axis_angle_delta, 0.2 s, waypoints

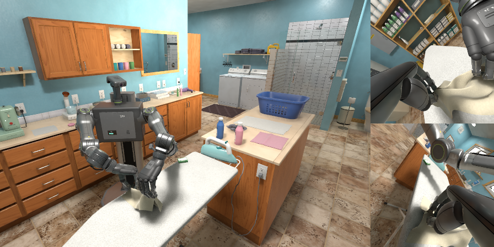R 723 206 927, 15 19 -97, -46 88 10, 1, tips 19 47 146, 25 68 149, 5 63 149, -15 62 145, -33 64 130. L 858 319 997, 9 9 -99, -71 71 0, 1, tips 19 -46 146, 25 -69 148, 4 -61 149, -15 -60 145, -32 -63 130. Camera 1574 435 1611, -93 6 -36, 7 100 -1

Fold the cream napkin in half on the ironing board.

right position: -1.6 1.5 3.4; rotation: 0.71 0.22 0.67 5.6; gripper: 0.0; thumb: -0.1 0.2 0.0; index: 0.0 -0.3 -0.1; middle: 0.0 -0.3 -0.1; ring: 0.0 -0.1 0.0; little: 0.0 -0.2 0.0
left position: -1.0 2.6 0.9; rotation: -0.03 0.88 0.47 0.9; gripper: 0.0; thumb: -0.1 -0.2 -0.1; index: 0.0 0.1 0.0; middle: 0.0 0.2 -0.1; ring: 0.0 -0.1 0.0; little: 0.0 0.0 0.0
